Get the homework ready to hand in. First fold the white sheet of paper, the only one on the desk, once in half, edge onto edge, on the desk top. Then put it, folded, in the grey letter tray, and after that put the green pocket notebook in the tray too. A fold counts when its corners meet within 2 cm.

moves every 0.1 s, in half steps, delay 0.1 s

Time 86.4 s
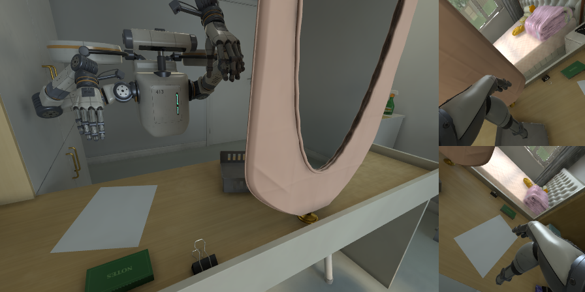C521 R406551411500600499545499411096t515488623i521606624m504606625r487607622l472604602e339539448 L500507403500600499455501589096t515512623i521394624m504394625r487393622l472396602e509495478

hold
R500496500 L500496500
R500486500e500488500 L500486500e500488500
R500474500e500476500 L500474500e502474501
R500464500e500464500 L500464500e500464500
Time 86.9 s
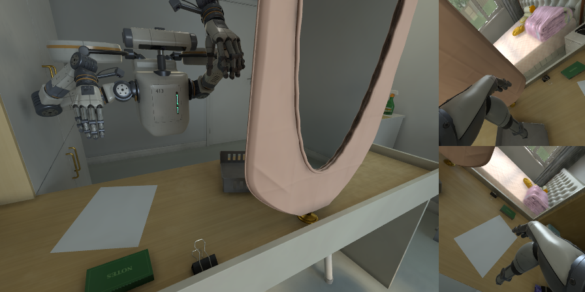C521 R406549411500600499545499411096t515488623i521606624m504606625r487607622l472604602e339538448 L500504403500600499455501589096t515512623i521394624m504394625r487393622l472396602e509494478

R500454500e497450501 L500454500e496458499
R500448500e496440502 L500448500e491452499
R500454500e499450502 L500454500e496456499
R500460500e500460500 L500460500e500460500
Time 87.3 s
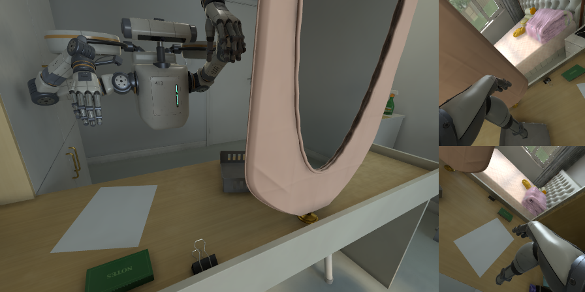C521 R406539411500600499545499411096t515488623i521606624m504606625r487607622l472604602e338527448 L500494403500600499455501589096t515512623i521394624m504394625r487393622l472396602e508485478

R500462500e500462500 L500462500e500460500
R500464500e500464500 L500464500e502462501
R500460500e500460500 L500460500e500460500
R500464500e501464498 L500464500e503464499
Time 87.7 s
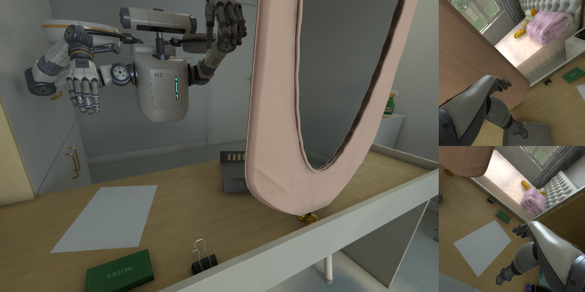C521 R406531411500600499545499411096t515488623i521606624m504606625r487607622l472604602e338518448 L500486403500600500455501589096t515512623i521394624m504394625r487393622l472396602e508476478

R500462500e501464498 L500462500e503462499
R500460500e500460500 L500460500e500460500
R500462500e500460500 L500462500e500460500
R500464500e500464500 L500464500e500462500
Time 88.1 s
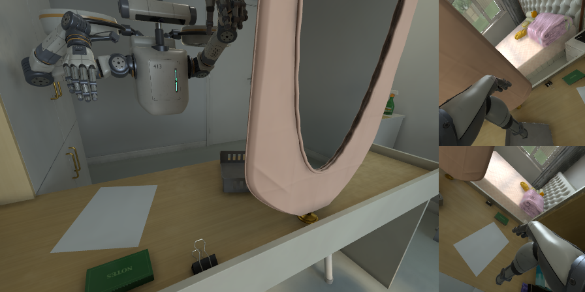C521 R406523411500600499545499411096t515488623i521606624m504606625r487607622l472604602e338509448 L500478403500600499455501589096t515512623i521394624m504394625r487393622l472396602e508467478

R500462500e500462500 L501462498e500462500
R500460500e500462500 L500460500e500460500
R500466500e502470497 L500466500e504464501
R500478500e504484498 L500478500e512472501
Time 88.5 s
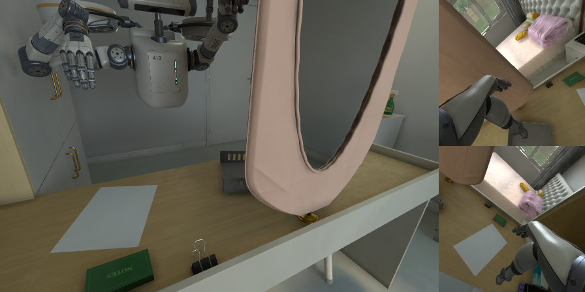C521 R406513411500600499545499411096t515488623i521606624m504606625r487607622l472604602e338501448 L500468403500600499455501589096t515512623i521394624m504394625r487393622l472396602e508459478

R500492500e503496499 L500492500
Re503498499
hold
R500498500
hold
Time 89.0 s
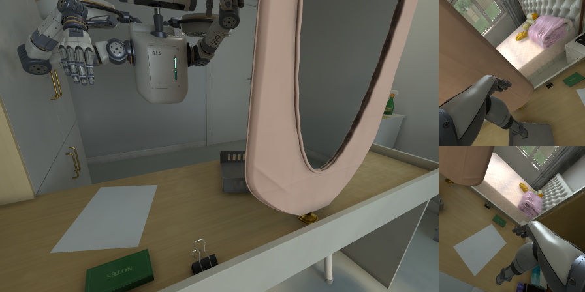C521 R406511411500600499545499411096t515488623i521606624m504606625r487607622l472604602e339499448 L500467403500600499455501589096t515512623i521394624m504394625r487393622l472396602e510455478

hold
Rr500499500
Ri501500500m501500500r500482501l500495503
Ri502500500r501452490l503467506
Ri502500500m502500500r502438461l507440489
Rr502457450l507444460
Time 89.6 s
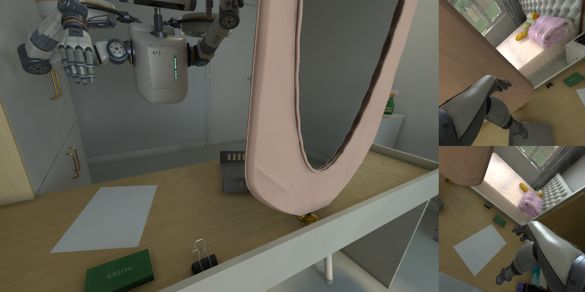C521 R406511411500600499545499411096t515488623i522605624m505606625r488583622l473593607e339499448 L500466403500600499455501589096t515512623i521394624m504394625r487393622l472396602e510455478

Rl502472455
Rr501498481
Rl500502491
Rr500500495l501500496
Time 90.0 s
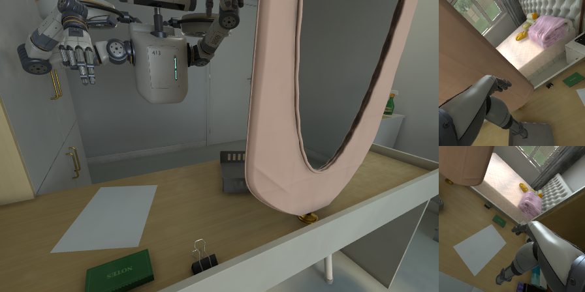C521 R406511411500600499545499411096t515488623i523606624m506606625r490540573l478538566e339499448 L500466403500600499455501589096t515512623i521394624m504394625r487393622l472396602e510455478

Lr500501500
Li501500500m501500500r500518501l500505503
Li502500500r500547490l503533506
Li502500500m502500500r502562461l507560489
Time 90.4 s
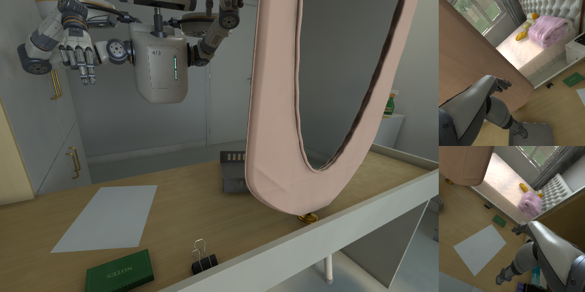C521 R406511411500600499545499411096t515488623i523606624m506606625r490540566l479539560e339499448 L500466403500600499455501589096t515512623i521394624m504394625r487398622l472397603e510455478

Lr503543450l507556460
Lr502517459l502528455
Ll501504470
Ll500499490
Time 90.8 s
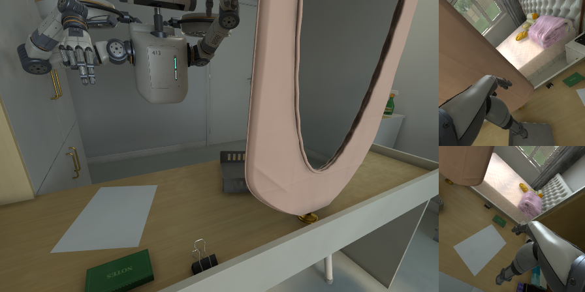C521 R406511411500600499545499411096t515488623i523606624m506606625r490540566l479539560e339499448 L500466403500600499455501589096t515512623i523394624m506394625r490460573l478462571e509455478

R501502498t500504501i500494501m500495500 L500502500t500496501i501506501m500505500r500500497l501500496
R507520493500504500500t500512501i500492501m500488500 L494522501498506499500i501508501
R513546484500508500500i501493501m500488500 L488548499497512498500t500495501i500507501m500505500
R520570473500514500500t500506500i501495500m500495500 L484576499494518498500t500493500i500505500m500505500
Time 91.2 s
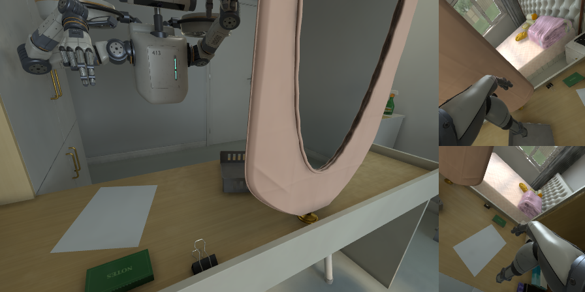C521 R406513410500600499544499410092t515493624i523600625m506601625r490540566l479539560e339499448 L500468403501600499456501590095t515509624i524400625m506398625r490460566l479461560e511456479

R526590464500518500500i500499500e509520489 L477598499491522496500t500494500i500505500m500505500
R529598464500518500500t500506501i500496500m500497500r500500499l500500499e526554479 L474608502489524498500t500495500i500504500m500505500
R532602466498518499500t500501500i500498500m500498500r500501500 L472610503491526499500t500494500i500505500m500505500
R528604473498518499500r500500501 L472608503491526499500t500494500i500505500m500505500e540560519
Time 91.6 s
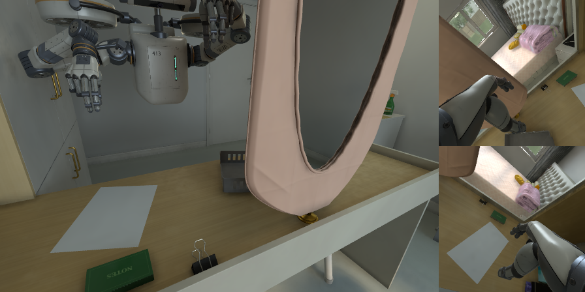C521 R411529404500600500535500406081t515499624i524596625m506595625r490540566l479539560e341505446 L496485402503600493469507595083t515502624i524406625m506403625r490460566l479461560e523469481

R523604479500520500500t500503500i500496500m500496500r500500501 L474606502491526499500t500494500i500504500m500505500
R519606486500520500500t500512500i500489500m500488500 L474606502491526499500t500494500i500504500m500505500
R516610494499520502500i500489500m500488500 L474608502490526501500t500494500i500505500m500505500
R509610504497520501500t500502500i500499500m500499500r500500499 L474608502490524501500t500495500m500505500
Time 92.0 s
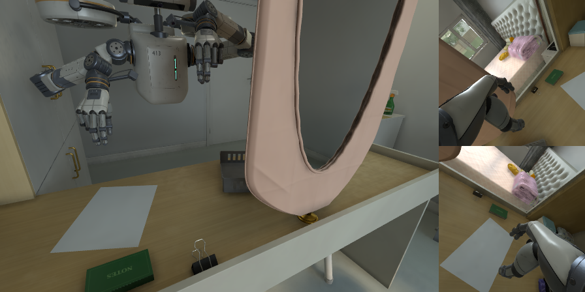C521 R417554398500600501519501402068t515505625i524589626m506588625r490540566l478539559e349520445 L489512402502599485490515598069t515495624i524412625m506410625r490460566l479461560e530483485

R506606513498520499500t500506500i500497500m500497500r500500498l500500499 L474606502490524501500t500495500i500505500m500505500e512560518
R502608518500520500500t500499500i500499500m500499500r500500499l501500500 L474606502490526501500t500495500i500505500m500505500e508558517
R500608522500520500500t500505500i500496500m500495500 L476608501489526502500i500505500m500505500e503562517
R501600520500518500500t500501500m500499500r500500501l500500501 L476608501489524502500t500496500i500505500m500505500
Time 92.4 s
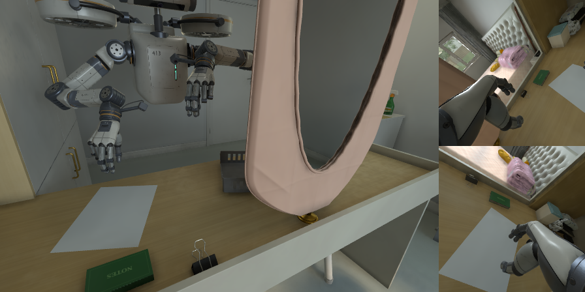C521 R418579400500600500504500400054t515513625i524583626m506582625r490540565l479539559e354532451 L483536402498597477510523597056t515488624i524419625m506416625r490460566l479461560e533497488

R499590516500514500500t500504500m500498500 L474608502489524502500t500496500i500505500m500505500
R501578510500508500500t500499500i500499500m501500500 L474608502489526502500t500496500i500505500m500505500
R499566504 L477608502491526503500t500496500i500505500m500505500
R499550502m500501500 L476606501489524505500t500496500i500505500m500505500
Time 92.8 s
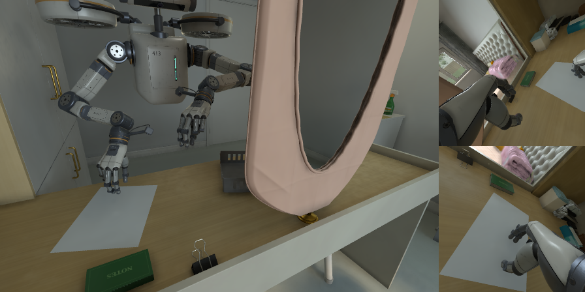C521 R418599403500600500493500400050t515515625i524581626m506580625r490540566l478539560e358541458 L478560402492595471528531591045t515483624i524425626m506423625r490460566l479461560e531511491

R500536500 L476606501489524505500t500496500i500505500m500505500
R500518500 L476608501489526505500t500496500i500505500m500505500
L478600500489524505500t500496500i500506500m500505500
L486566500495514504500t500496500i500506500m500505500
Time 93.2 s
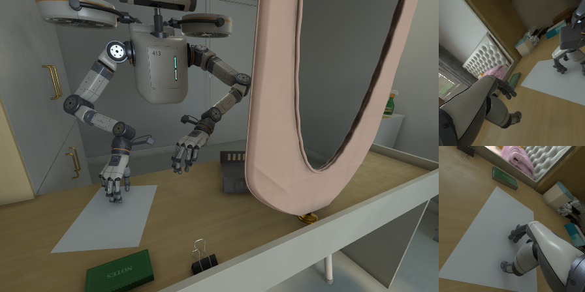C521 R418607403500600500493500400051t515513625i524580625m506580625r490540566l478539560e360543460 L473580402484593467541537583035t515479624i524430626m506428625r490460566l479461560e525522490

R499506502 L494522498t500496500i500506500m500505500
L498500499500500500500t500496500i500506500m500505500
Lt500496500i500506500m500505500
Lt499496500i500506500m500505500
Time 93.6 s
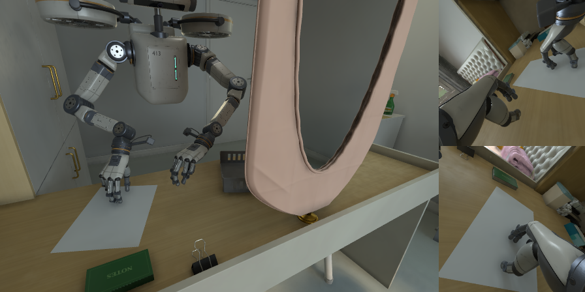C521 R418607403500600499493499400052t515513625i524580625m506580625r490540566l478539560e360543460 L470592402479591465548541578024t516475624i524438626m506434625r490460566l479461560e521525488

Lt499495500i500506500m500505500
Lt500495500i500506500m500505500
Lt500495500i500506500m500505500
Ri500501500m500502501 Lt500495500m500505500
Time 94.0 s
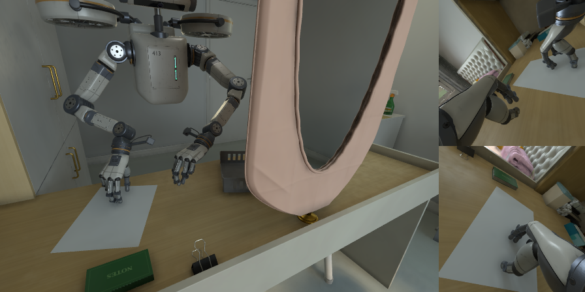C521 R418607403500600499493499400052t515513625i524580625m506580625r490540566l478539560e360543460 L470592402479591465548541578012t515470624i524445626m506441625r490460566l479461560e521525488

Rt500501500 Lt500495500m500505500
R501506503t499501499 Lt500495500m500505500
R502506508 Lt500495500
R505506518503496499500m501502501 Lt500495500
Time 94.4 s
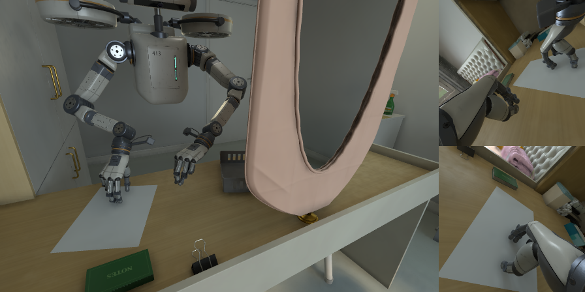C521 R418607403500600499493499400052t515513624i523580625m506580625r490540566l478539560e360543460 L470592402479591465548541578000t515463624i524450626m506448626r490460566l479461560e521525488

R508506534503488499500e487494506 Lt500499499
R512506551503484499500t501499501e483492511 Lt500495498i499503499m500503498r500500499l500500499
R514506562503482499500m500498500e485494516 Lt501491497i498505498m500505498r500500497l500500498
R515506565503480499500m500497500 Lt501488496i498505497m500505497l501500497
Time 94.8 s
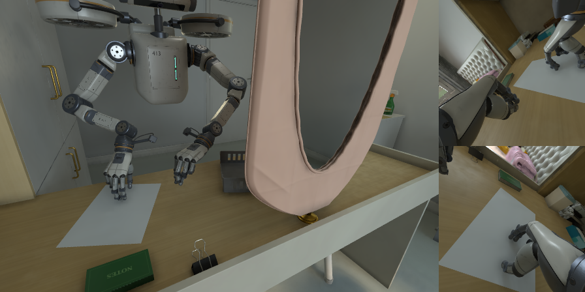C521 R420607409500600499500499400053t514514624i524581625m507583626r490540566l478539560e358542461 L470591402479591465548541578000t515460624i524450626m506450625r490460566l479461559e521524488

R515506565503480499500 Lt501495499i499502499m500502499r500500497
R516506566503480499500t500498500m500497500 Lt500497499i500501499m500501499r500500497l501500497
R516506566502480501500m500497500
R515506565502482501500 Lr500499498l500499498
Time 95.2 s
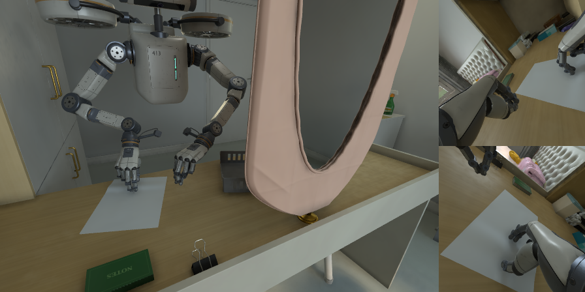C521 R423607421501600499513499401051t515515625i524581625m507582625r490540566l478539560e355541465 L470592402479591465548541578000t515458624i523450625m506450625r490460563l479461557e521524488

R515504565503482499500t500497500m500498500
R511502555503484499500 Lr500498499l500499500
R506494530502490501500 Lr500499500
R501486513
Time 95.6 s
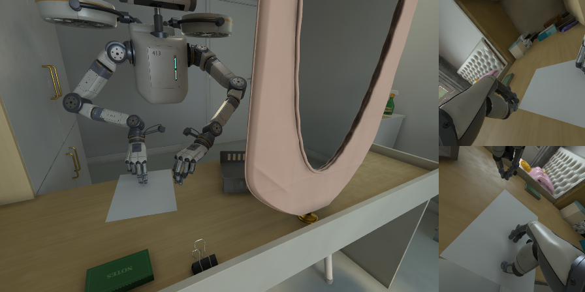C521 R426607435500600499528499404053t515513624i524581625m506580625r490540566l478539560e353541470 L470592402479591465548541578000t515458624i524450625m506450625r490459560l479460554e521524488

R497478508t500501500m500501500
R496478507
hold
R499498502
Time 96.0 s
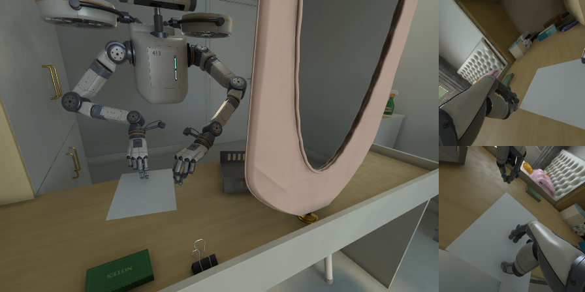C521 R426603437500600500529500404052t515513624i524581625m507580625r490540566l478539560e352540470 L470592402479591465548541578000t515458624i524450625m506450625r490459560l479460555e521524488

hold
hold
R506504492503502499500
R511508483503506499500e515510488
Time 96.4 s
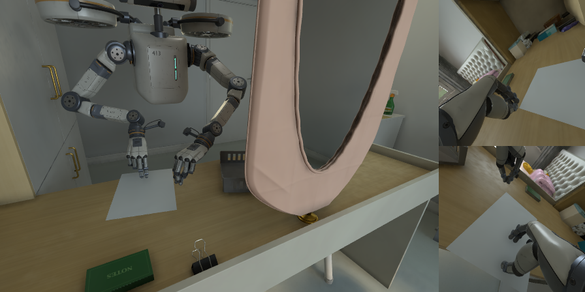C521 R426603438500600500529500404052t515513624i524581625m507580625r490540566l478539560e352540470 L470592402479591465548541578000t515458624i524450625m506450625r490459560l479460555e521524488

R513512480502508501500
R512516482502508501500
R508520488
R502520497
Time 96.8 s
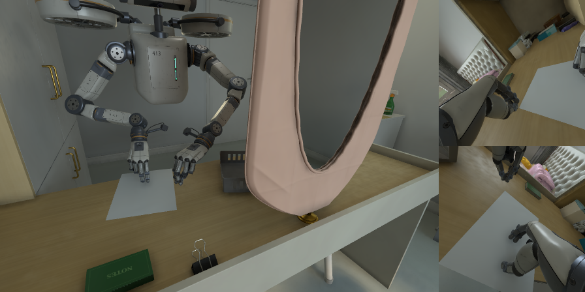C521 R429605434500600502524502403052t515513624i524581625m507580625r490540566l478539560e356543468 L470592402479591465548540578000t515458624i524450625m506450625r490459560l479460555e521525488

R502512501
hold
Rm500502501
Rm500503501
Ri501502500
R499510509503494502500
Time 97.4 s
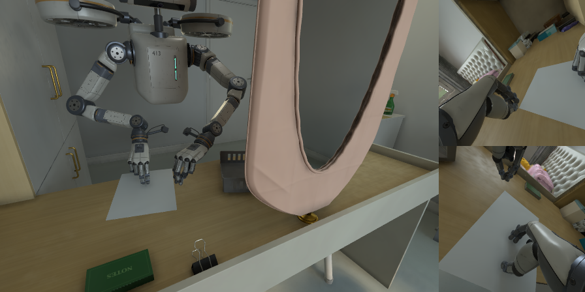C521 R429607433500600500523500403051t515513624i523579625m506579625r490540566l478539560e357544469 L470592402479591465548541578000t515458624i524450625m506450625r490459560l479460555e521525488

R497510515503486502500m501504501
R497510519504482501500
R497510522504480501500
R497510522504480501500i501499501
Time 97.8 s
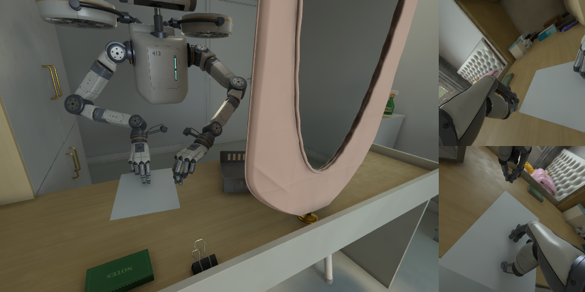C521 R429607435500600500531500405054t515513624i523582625m506582625r490540566l478539560e355543468 L470592402479591465548541578000t515458624i524450625m506450625r490459560l479460555e521525488

R496510521504482501500i501498501
R495510518504486501500t500501500i501499500m500501501
R497510515504490501500t501506500i500496500m499497500r500500499l501500499
R498502511t501510499i499494499m499495499r500500497l501500497
